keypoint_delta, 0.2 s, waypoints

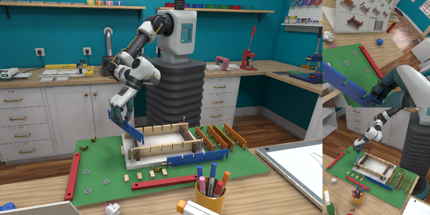R -138 369 712, 0 100 -2, -74 -2 -67, 0, tips 15 39 124, 23 53 125, 5 53 125, -10 42 56, -22 42 51. Base. Camera 522, 1 39 92, 100 -2 0

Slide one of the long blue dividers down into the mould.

R544500510496499500506499492t502515494i498492497m500493496r500501500l501499501 B500501500
